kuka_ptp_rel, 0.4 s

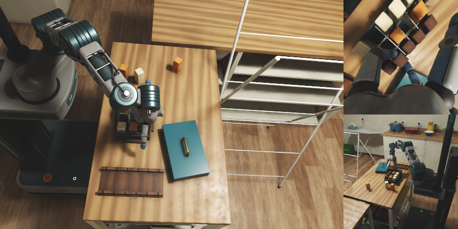R joints -65 115 53 60 -56 77 6, 478 -86 102, -4 32 -94, 100 -1 -4, 29, tips 0 -25 159, 126 0 136, 0 23 157, -127 0 136. Torso joints 595. Base. Camera 492 -594 1011, 9 49 -87, 100 0 10

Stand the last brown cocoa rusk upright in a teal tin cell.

PTP_REL {A1 -2.97, A2 2.24, A3 3.45, A4 -2.59, A5 2.85, A6 -0.73, A7 -2.24}
GRIP(14.9)
